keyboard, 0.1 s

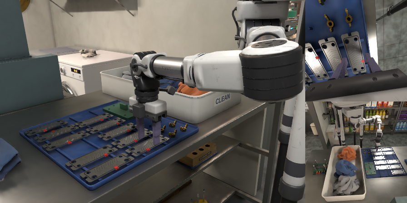R -23 362 710, 0 100 -1, 71 0 -70, 54. Base. Camera 403, -1 33 94, 100 3 0

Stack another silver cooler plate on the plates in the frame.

-
